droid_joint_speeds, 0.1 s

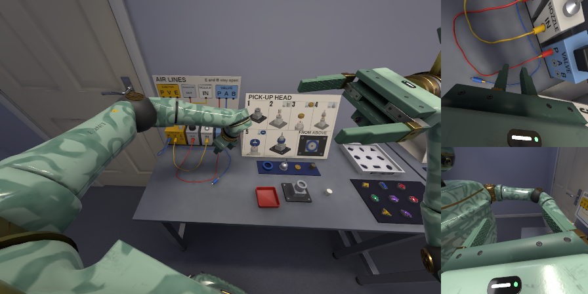R joints 61 21 -22 103 -84 100 -75, 396 -45 452, -43 90 -7, 89 44 11, 110. L joints 92 22 -103 78 -146 109 98, 568 199 96, 12 39 -91, 96 -28 1, 25. Torso joints 311. Base. Camera 152 29 569, 65 25 -71, 36 -93 0

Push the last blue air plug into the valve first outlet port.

[0.00, 0.00, 0.00, -0.01, 0.00, 0.01, -0.01, 0.00, -0.12, -0.07, 0.18, -0.17, 0.09, 0.37, 0.74, 0.76, 0.000, 0.000, 0.000, 0.00]
